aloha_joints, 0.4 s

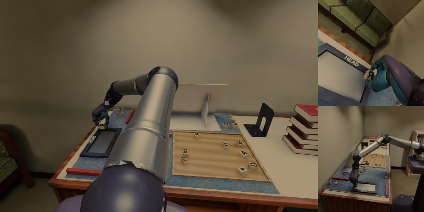R joints 5 78 58 57 -27 49 -63, 630 315 68, 0 -1 -100, 1 100 -1, 14, tips 15 27 124, 15 66 125, 6 45 63, -10 43 56, -22 42 51. Torso joints 722. Base. Camera -75 -59 544, 89 8 -44, 9 -100 -1
[0.081, 1.364, 1.016, 0.988, -0.477, 0.859, -1.099, 0.15, 0.015, 0.027, 0.124, 0.015, 0.066, 0.125, 0.006, 0.045, 0.063, -0.010, 0.043, 0.056, -0.022, 0.042, 0.051, 0.722, 0.000, 0.000, 0.000]

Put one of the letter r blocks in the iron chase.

[0.073, 1.393, 1.027, 0.958, -0.476, 0.883, -1.148, 0.00, 0.016, 0.039, 0.121, 0.017, 0.055, 0.122, 0.006, 0.044, 0.063, -0.010, 0.044, 0.056, -0.022, 0.042, 0.051, 0.722, 0.000, 0.000, 0.000]
